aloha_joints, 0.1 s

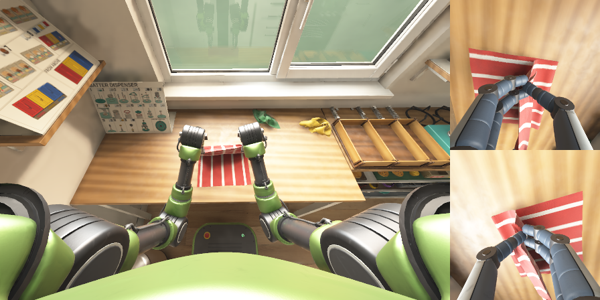R joints -20 8 122 -19 -90 -158, 517 -104 900, 5 -1 -100, -99 15 -5, 0, tips 0 -6 145, 12 4 146, -12 5 147. L joints -18 5 125 -15 -90 -163, 504 120 899, 4 1 -100, 99 9 4, 0, tips 0 5 142, 12 -4 144, -12 2 144. Torso joints 557. Base. Head 0 58. Camera 102 0 1549, 53 0 -85, 0 -100 0
[-0.308, 0.091, 2.177, -0.269, -1.567, -2.837, 0.00, 0.000, 0.005, 0.142, 0.012, -0.004, 0.144, -0.012, 0.002, 0.144, -0.349, 0.135, 2.121, -0.330, -1.572, -2.766, 0.00, 0.000, -0.006, 0.145, 0.012, 0.004, 0.146, -0.012, 0.005, 0.147, 0.557, 0.000, 0.000, 0.000, -0.001, 1.013]

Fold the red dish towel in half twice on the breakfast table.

[-0.330, 0.007, 2.214, -0.272, -1.543, -2.804, 0.00, 0.000, -0.018, 0.128, 0.012, 0.014, 0.135, -0.012, 0.019, 0.134, -0.363, 0.058, 2.154, -0.331, -1.551, -2.740, 0.00, 0.000, 0.023, 0.126, 0.012, -0.018, 0.134, -0.012, -0.019, 0.133, 0.557, 0.000, 0.000, 0.000, -0.001, 1.013]
